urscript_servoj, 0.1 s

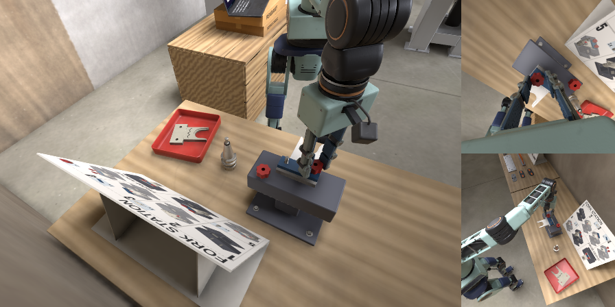R joints 29 70 61 55 123 -80 167, 685 -63 182, 0 0 -100, 51 -86 0, 37. Torso joints 438. Camera 1001 -170 579, -63 -13 -76, -13 99 -7
servoj([0.5080, 1.2163, 1.0697, 0.9562, 2.1546, -1.4031, 2.9069])
rq_move(187)
set_torso([0.438])

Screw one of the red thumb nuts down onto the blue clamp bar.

servoj([0.5084, 1.2103, 1.0634, 0.9657, 2.1561, -1.3952, 2.9503])
rq_move(180)
